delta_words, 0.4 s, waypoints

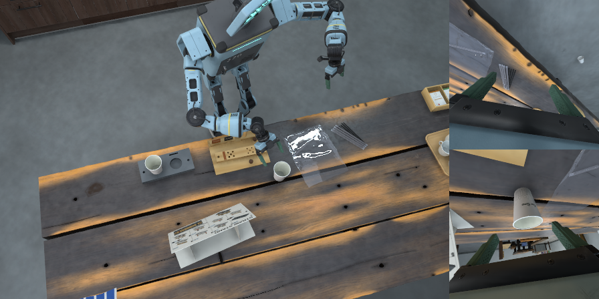R 258 1814 749, 45 72 -53, 76 1 65, 110. L 617 1745 1183, 24 94 -24, 71 1 71, 110. Base. Camera 2741, 0 92 40, 100 0 0

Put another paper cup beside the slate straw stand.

R right 32 down 34 near 27 ccw 2 L left 1 up 1 tipaway 0 B500500500
